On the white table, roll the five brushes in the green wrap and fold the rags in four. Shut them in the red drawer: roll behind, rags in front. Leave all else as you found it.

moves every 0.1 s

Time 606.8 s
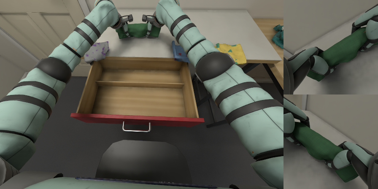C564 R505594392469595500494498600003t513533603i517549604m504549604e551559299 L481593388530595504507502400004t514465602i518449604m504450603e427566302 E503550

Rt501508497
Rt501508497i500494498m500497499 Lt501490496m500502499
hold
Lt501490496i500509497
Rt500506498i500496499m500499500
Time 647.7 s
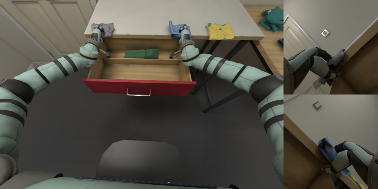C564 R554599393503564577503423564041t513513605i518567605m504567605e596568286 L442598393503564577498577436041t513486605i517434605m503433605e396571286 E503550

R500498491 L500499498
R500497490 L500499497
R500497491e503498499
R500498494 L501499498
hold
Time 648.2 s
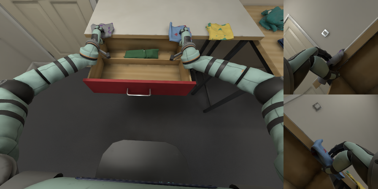C564 R554598389503564577503423564040t513513604i518566605m504566605e598568285 L442599393503564577498577436041t513487604i517434605m503434605e396572285 E503550

hold
L500498499
R500498500t500496500i500503500m500503500
R500497503 Li500501500m500502500
R500497506 L500497500i501500500m500500501
R500497507t500495500i500505500m500505500 Lt500495500i500503500m500501500
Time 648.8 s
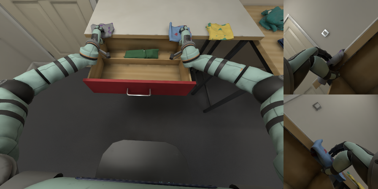C564 R554598391503564577503423564046t513510604i518569605m503569605e597568285 L442599393503564577498577436040t513487604i518434605m503434606e396572286 E503550

R501497506t500502500i500498500m500498500 L500497500t500498500i500502500m500502500
R501496502t500507500i500495500m500498500 L500496500i500501500m500502500
R500494498t500514499i500490500m500495500 L500495501t501494499i500504499m500504499
R500492497t501518497i500489498m500494499 L500494501t500496500i500505500m500505500
R500493497t501516497i500490498m500493499 L500494500m500505500
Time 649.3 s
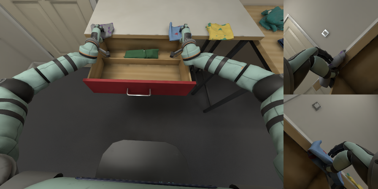C564 R554596392503564577503423564026t513523603i518559604m504564604e597567286 L442597394503564577498577436029t513481604i518439605m503439605e396571286 E503550

Rt501512497i500492498m500493499 L500495500t500498501i500503501m500504501
R500497499t500508498i500494499m500494499 Lt500498500i500501500m500501500
Rt500503500i500496500m500496500 Lt501491498i500506499m500503499
Rt499499502i500499501 Lt501484496i500510497m500506498
Rt499496502i500502501m500499501 Lt501487497m500505499
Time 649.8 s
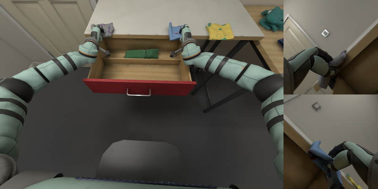C564 R554595392503564577503423564011t514531602i518553604m504557604e597567286 L442597394503564577498577436012t514470602i518447604m504445604e396570286 E503550

Rt499496502i500501501m500499501 Lt500494498i500504499
Rt500497501i500501501 Lt500501501i500500501
Rt500497501 Lt499504501i500499501
Rm500499500 Lt499504502i500499501
Lt499503501
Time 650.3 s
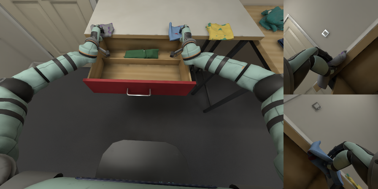C564 R554595392503564577503423564016t513527604i518554605m504556605e597567286 L442597394503564577498577436012t513471603i518447604m504446604e396570286 E503550

Rt500498500 Lt500503501
Lm500501501
R500499498i500501500 Lm500500501
R500500495t500497501i500503501m500502501 Lt500501500i500499500
R500501491t500496501 L500497499t500500501i500501501m500502500
R500501490t500490500i500509500m500508500 L500496499t500498500i500501500m500501500
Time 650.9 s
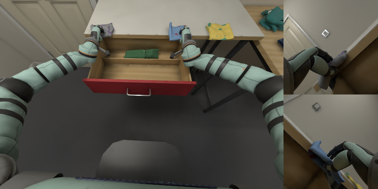C564 R554596390503564577503423564022t513523604i518557606m504558606e598567285 L442596394503564577498577436014t513473604i518447605m504447605e396570286 E503550

R500500491t500497500i500502500m500501500 L501496500t500492498i500505499m500503499
R500500495t500493500i500506500m500506500 L501496500t501485495i499509497m500506498
R501501500t500498500i500502500m500501500 Lt501486495i499509497
R500502501t500492500i500507500m500507500 L500497499
R500502501t500499500i500501500m500501500 L500497499m500504499
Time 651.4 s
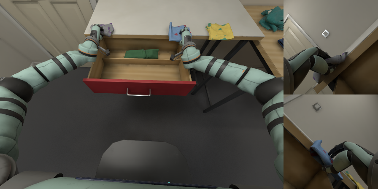C564 R554598389503564577503423564038t513514604i518565606m504565605e598568284 L442595395503564577498577436003t513466602i517451604m503449605e396570287 E503550

R500502501t500494500i500506500m500506500e495499504 L500497499
R500502502t500490500i500510500m500510500 L500497498
R500500505t500485500i500515500m500516500 Lt501491497i500508498m500505498
R501499508
R501498509m500507500 Li500508497
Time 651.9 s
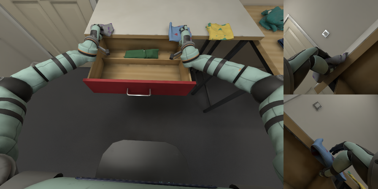C564 R554599392503564577503423564067t513500605i518579606m503580606e596568286 L442595394503564577498577436003t513466602i517451605m503450605e396570286 E503550

R500498509t500497500 Lt501490496i500509497m501505498
R500499509
R500499508
R500498505
R500498501 Lm500505498
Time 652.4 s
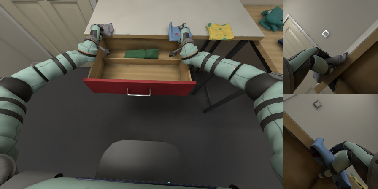C564 R554599397503564577503423564070t512498605i518580606m503581606e592568288 L442595394503564577498577436003t513466603i518451605m504450605e396570286 E503550

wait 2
Lt501489496
Rt500502500i500499500m500498500
R500496497t500505500i500497500m500496500
R500494495i500494500m500493500
R500493494t500504500i500492500m500496500 L500498499
R501493495t500506500i500495500m500494500
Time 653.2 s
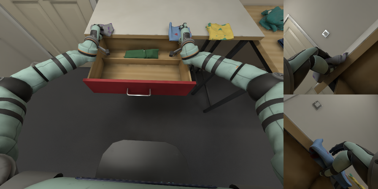C564 R554598395503564577503423564059t513503605i518574606m503575606e594568287 L442595394503564577498577436003t513466603i518451605m504450605e396570286 E503550

R500494495t500510500i500492500m500495500
R500494495t500511500m500493500
R500494496t500511500i500490500m500489500
R501494496t500501500i500499500m500498500
R501495495t500507499i500494499m500496499
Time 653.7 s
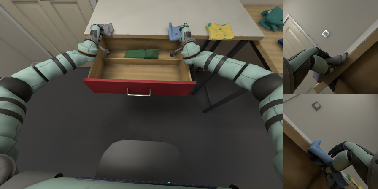C564 R554596393503564577503423564037t513515605i518564606m504565606e596567286 L442595394503564577498577436003t513466603i518451605m504450605e396570286 E503550

R500497495t500502500i500495500m500496500
R500497496t500508500i500489500m500489500
R499496496t500510500i500488500m500488500e500496502
R500496496t500511500i500493500m500487500
Rt500504500i500493500m500494500
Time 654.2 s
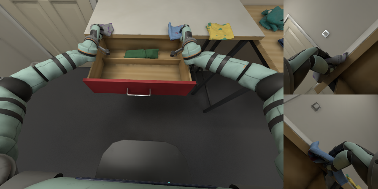C564 R554594392503564577503423564015t513525605i518552606m504553606e598565286 L442595394503564577498577436003t513466603i518451605m504450605e396569286 E503550

R500497498t500504500i500494500m500494500
Rt500504500i500493500m500494500
Rt500505500i500493500
Rt500505500i500493499m500494499
Rt500506499i500492498m500493499
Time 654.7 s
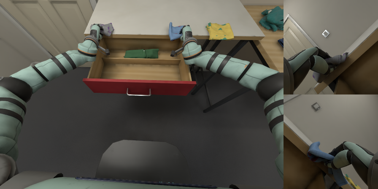C564 R554594391503564577503423564004t513529605i518545606m503545606e598565286 L442595394503564577498577436003t513466603i518451605m504450605e396569286 E503550

Rt500508499m500493499
Rt500505499i499496499m500495499
Rt501512496i499492497m500496497
Rt501519494i498487495m501493496
Rt502523491i498485493m501492495
R500500499t502523492m501492496
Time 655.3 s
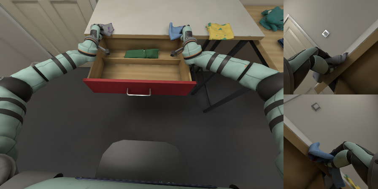C564 R554593392503564577503423564001t513529605i518544606m503543606e598565286 L442595394503564577498577436003t513466603i518451605m504450605e396570287 E503550

hold
hold
hold
R499488497495500500500 L499487497495500500500
R499476495490500501500 L498475495490500500500e492468505
R500471495488500501500 L499470493489500501500m500505498e492462506
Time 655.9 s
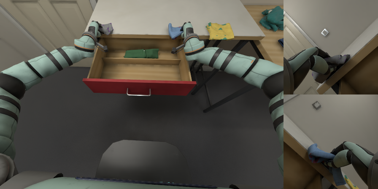C564 R554589390503569572503428569001t513530605i518544606m503544607e600560286 L441590393503569572498572431002t513466603i518451605m504451605e394563287 E503550

R500472494488499500500 L500471491489500501500
R499476492489496500500 L500476490489504501500
R498479489490492499500 L500480489490509502500m500505498
R498480487491490499500 L501482487490510502500
R498479487491490499500 L501481486491510502500
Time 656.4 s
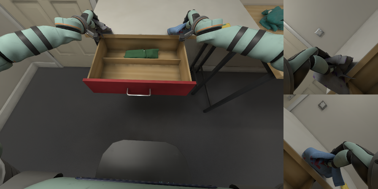C564 R553578386497582557494443582001t513530606i518544606m504544607e605545285 L441579387506582557488557419002t514466603i518451605m504451605e389545286 E503550

R497481487491490499500 L501481486491510502500
R497483486490489499500e502469496 L501482487490511501500
R497483487490489499500e500468496 L501482488490511501500
R497484488491490499500e498472497 L500482487491510502500
R496492487492488497500i498485494 L500491486493512504500
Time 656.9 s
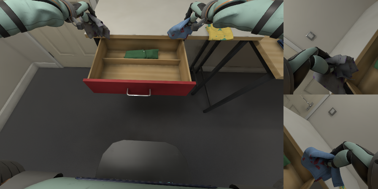C564 R550570379489591541476458587001t513530606i518543606m504544606e607529282 L442570381513590541470543415002t514466603i518451605m503451605e387529283 E503550

R495499486494486496500 L501499486495514505500
R495502485495485496500 L502502485495515505500
R495503485495485495500 L502503485495515505500
R495503486496485495500 L502503485496515505500
R495503486496485495500 L502503484496515505500
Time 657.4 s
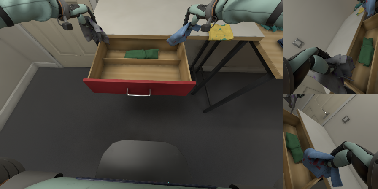C564 R547572372488595529450469581001t513529606i518542606m504543606e607522280 L442572373514595529444532423002t514466603i518451605m503452605e385526281 E503550

R495503485495485495500 L502503485496516505500
R495503485495485495500 L502504485496516505500
R495503486496485495500 L501504485496515505500
R495503485496484495500 L501503486496515505500
R494503485495484496500 L501503486496515505500e505503507
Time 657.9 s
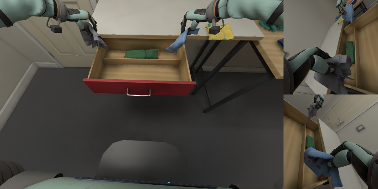C564 R544574364491598518426481565001t513529606i518542605m504543606e608526280 L442575365511598518422520441002t515466603i518451605m504452605e384530281 E503550

R494503486495485496500 L501503486496515506500
R495504486496485495500 L501503485496515506500
R496503486496485495500e493504507 L501503485495515505500
R495504486495485495500e492503507 L501503485495515505500
R494503486495485495500 L501503485496515506500
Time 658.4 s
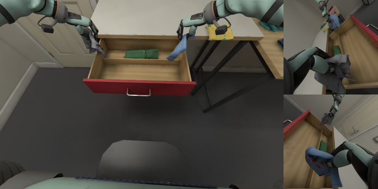C564 R541577356496600508409493542001t514529606i518542605m504543606e606529283 L442577357505600508407508465002t515466603i518451605m504452604e386531283 E503550

R495504486495485495500 L500503485496515506500
R494503486496485495500 L501502485496515505500
R494503486496486495500 L502503485496515505500
R494501486496486495500 L502503486496514505500
R496500490497491497500 L501501491498508503500
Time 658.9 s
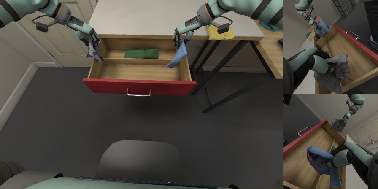C564 R538580348504600500401504515001t514529606i518542605m504543606e602530286 L442580349497600501400497493002t515466603i518451605m504452604e388531285 E503550

hold
hold
hold
hold
hold
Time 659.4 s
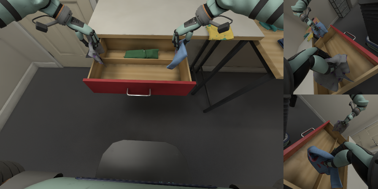C564 R537580347505600499401505513001t514529606i518542605m504543606e602530287 L442580348496600501400496495002t515466603i518451605m504452604e389531285 E503550

hold
hold
hold
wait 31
R483505501501498502500
R466512503501497504500
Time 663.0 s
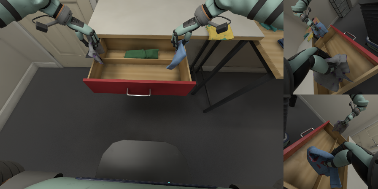C564 R534581348503600499401504512001t514529606i518542605m504543606e600531288 L442580348496600501400496495002t515466603i518451605m504452604e388531285 E503550

R459515504500496504500e474513517
R458515504500496504500e471513517
R458514504501496505500e470516516
R458514503501496505500
R457513502501496505500
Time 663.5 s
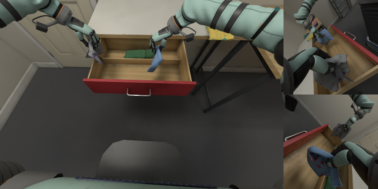C564 R511590350496600499400496504001t514529606i518542605m504543606e585539296 L442580348496600501400496495002t515466603i518451605m504452604e389531285 E503550

R459512500501497505500
R466515499501498505500
R472519499501499506500
R475522500501500506500
R476522500501501506500
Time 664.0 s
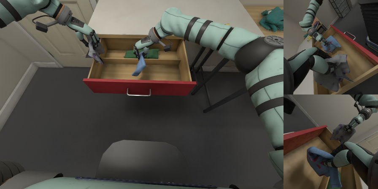C564 R493600351486599499401486500001t514529606i518542605m504543606e572550300 L442580348496600501400496495002t515466603i518451605m504452604e389531285 E503550

R476522500501501506500e477520501
R480521500501500505500e478522499
R501516499501500504500e497524496
R524511497501500503500
R536509496501500503500
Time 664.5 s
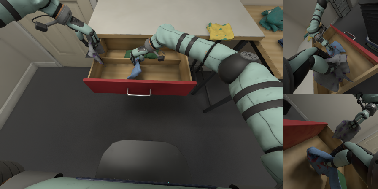C564 R490610351478598500402478500001t514529606i518542606m504543606e570560298 L443580348496600501400496495002t515466603i518451605m504452604e389531285 E503550

R538511495500500503500
R539520495500500502500
R538529497500500502500
R532533497500500502500
R523532497500500502500
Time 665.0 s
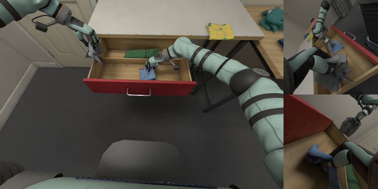C564 R509623350473596500404473500001t514529606i518542606m504543606e582570292 L442580348496600501400496495002t515466603i518451605m504452604e389531285 E503550

R512519498
R504505498
hold
hold
hold
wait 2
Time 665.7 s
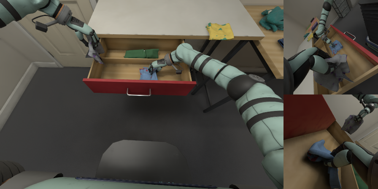C564 R512628350473596500404473501001t514529606i518542606m504543606e582574290 L442580348496600501400496495002t515466603i518451605m504452604e389531285 E503550

hold
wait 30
L501499499500501501500
R501498499t500520493i499489495m500495497 L503502499500501503500
R502498499t499514496i499494498m500497498 L504504499500501506500
Rt499502498i500506500m500506499 L505506499500501507500
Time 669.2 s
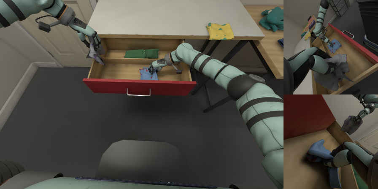C564 R512628350473596500404473501001t514529606i518542606m503543606e582573290 L443581348490599500401490496002t515466603i518451605m504452604e390531286 E503550

R502498499t498506498i499504500m500501499 L507507499500501507500
R507496499500500498500t498500498i499507499m500507499 L508510498500501508500
R514495499500500497500t499501499i499504499m500504500 L507514498500502508500e512500510
R517495499500500496500t499494499i499509498m501510499 L509515498500503508500
R517493498500500495500t500496500i500503500m500503500 L510515497500502508500
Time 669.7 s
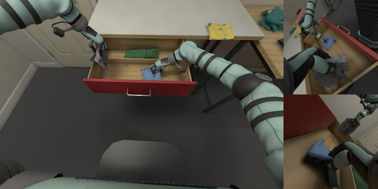C564 R518627350478597500403478500011t512529604i517552604m504553605e585572290 L447589348475597500403475500002t515466603i518451605m504452604e395531290 E503550

R515485498500500494500t500492500i501507500m500506500 L508517497500502507500
R513477498500500494500i501503501 L506518497500503507500
R513474499500500493500t500491500i500508500m500508500 L506519498500502507500
R512474499500500494500t500492500i500507500m500507500 L506517499501502506500
R507483499499500496500i500506500 L504510499501502504500
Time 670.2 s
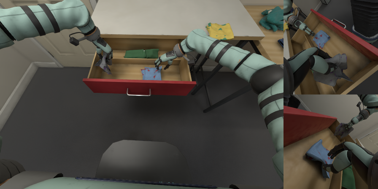C564 R525616350489599500401489501030t512518604i518561605m503561605e592562290 L450599348464593502407464503002t515466603i518452605m504452604e400534295 E503550

L501502499
R500498499500500500500
hold
R500498498
Re496498502
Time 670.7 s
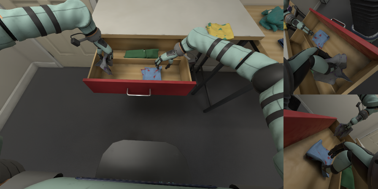C564 R525616350489599500401489501034t512516604i518563605m503562605e592561290 L450600348463593502407463504002t515466603i518452605m504452604e401534295 E503550

hold
hold
hold
hold
hold
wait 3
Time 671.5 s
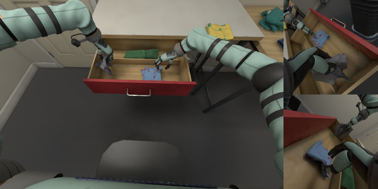C564 R525616350489599500401489501034t512516604i518563605m503562605e592560291 L450600348463593502407463504002t515466603i518452605m504452604e401535295 E503550

hold
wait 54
R506482499500506502500t500497500i500503500m500503500 L502508498500500502500
R512465499500511504500m500504500 L503516498500500504500
R517460500501514505500t500494500i500505500m500506500 L504511498500500504500
R521461502501516505500t500497500i500502500m500502500 L508505498501500503500
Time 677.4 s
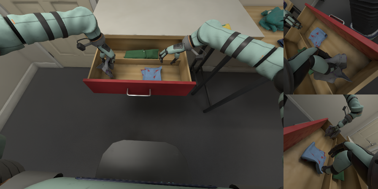C564 R531603351484599503403484518042t512512604i518567605m503567605e600555287 L451605348459591502409459504002t515466603i518452605m504453604e403537297 E503550

R526464503501516505500t500494500i500506500m500505500e524481485 L534506496501500503500
R529467504502515506500t500498500i500502500m500502500e523483484 L560511494500500504500
R530473505502515507500t501493500i500507500m500507500 L561522495500500504500
R530478504502516507500t501498500i500502500m500502500 L548534497
R529482504503516506500t500493500i500506500m500506500 L534538498501500501500e538524508
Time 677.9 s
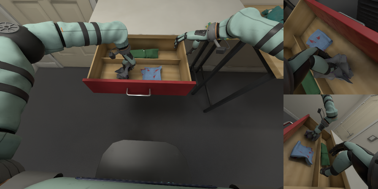C564 R547587354475596513415472545053t513507604i518572605m503573605e613546276 L477618346453588501412453504002t515466603i518452605m504453604e422542305 E503550

R529485504504516506500t500498500i500501500m500501500 L524536498501500502500
R530488503504516506500t500493500i500506500m500506500 L515526498501500502500
R528492501503514505500t500494500i500506500m500506500 L508516498501500502500
R516495500502508503500 L503507499
R504497499501503501500 L500501499
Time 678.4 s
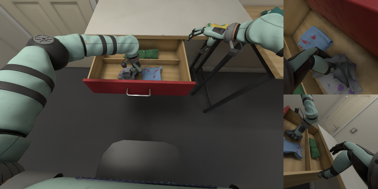C564 R560583357471593524430462561068t513499604i518580605m503580605e621544266 L483629346450587502413450503002t515466603i518452605m504453604e433551306 E503550

hold
hold
R499499499
hold
hold
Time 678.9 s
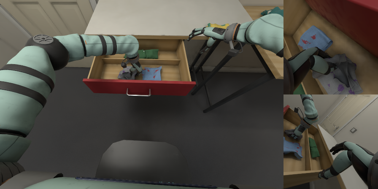C564 R560583357471593524431462561069t512498604i518580605m503580605e622544266 L483629346450587502413450503002t515466603i518452605m504453604e433550306 E503550

L498499498
hold
hold
hold
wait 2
R512500501503506502500 L499497499500500498500
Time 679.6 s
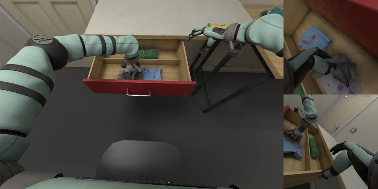C564 R561584357471592525432462562069t512498604i518580605m503580605e622544266 L483629346451587502413451503002t515466603i518452605m504453604e433550306 E503550

R525501503505513504500 L499496500500500497500t499491496i500507497m500502499
R531501503506515505500 L500497499500500497500t498501499i500499499m500496500
R532501504507515505500 L500497499500500496500t497510501i500492500m500491501
R530503505507515505500 L503497499500500492500t497512502i500491501m500490501
R528505505507516504500 L508497499500500489500t498512502i500492501
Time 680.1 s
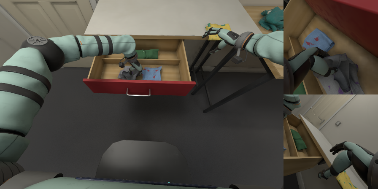C564 R578585360472586544455448573069t512498604i518580605m503580605e626545257 L484628346460592502408460503019t513475604i518444605m503444605e430551306 E503550

R527505504507516503500 L510497499500500488500t500506501
R526504504507516503500 L510496499499500487500m500499500
R525505504508515503500e500493500 L510495499499500488500
R525506505508515502500e499502503 L509495499500500490500t500501500
R525509505508515502500 L509494499500500491500m500499500
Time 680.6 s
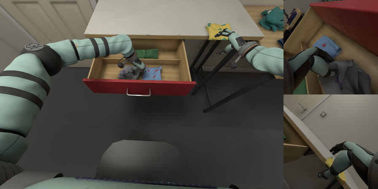C564 R594589364483577562480436574070t512498604i518580605m503580605e628542254 L491626346480598501402480504025t513479605i518442605m503442605e426555304 E503550

R524508505508515501500 L507492499500500492500t500502500i500499500m500498500
R520507506508514501500 L502484499
R516505506508513500500 L497474499t500502500i500498500m500498500
R514505506508513500500 L496470498500500501500
R512505506508512500500 L496471498500500502500e499480503
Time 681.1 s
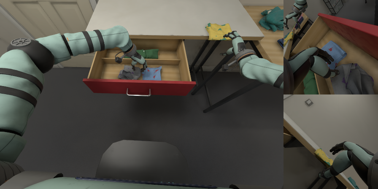C564 R605593368499566575500425566070t512498604i518580605m503580605e627547256 L492615346484599502401484503029t513481605i518440605m503439605e422552304 E503550

R507502504505508500500 L498482499
L499493499
hold
hold
hold
hold
